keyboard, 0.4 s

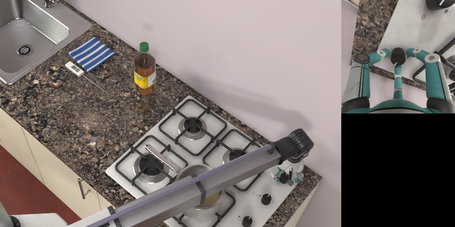R 466 1663 907, 0 100 0, -76 -1 65, 44, tips 0 -30 147, 26 15 147, -26 15 147. Camera 1686, 1 81 58, 100 -2 0

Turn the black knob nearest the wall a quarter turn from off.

> x16 thumb 0 5 0 index -5 -3 0 middle 5 -2 0
